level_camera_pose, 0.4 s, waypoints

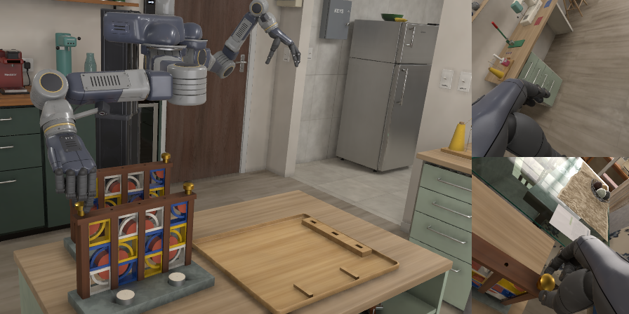R -278 372 861, 1 100 0, 64 -1 -77, 10, tips 12 29 125, 17 64 125, 7 44 75, -9 40 68, -20 39 61. L 200 159 1933, 0 100 0, -100 0 9, 96, tips 15 12 123, 21 -106 124, 4 -106 125, -13 -107 122, -28 -104 102. Base. Camera 604, 2 28 96, 100 -7 0
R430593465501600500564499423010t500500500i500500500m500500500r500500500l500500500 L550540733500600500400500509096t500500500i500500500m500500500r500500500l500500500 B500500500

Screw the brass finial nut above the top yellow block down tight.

R430593465500600500564499423016t505496499i497506500m500500499l499500499
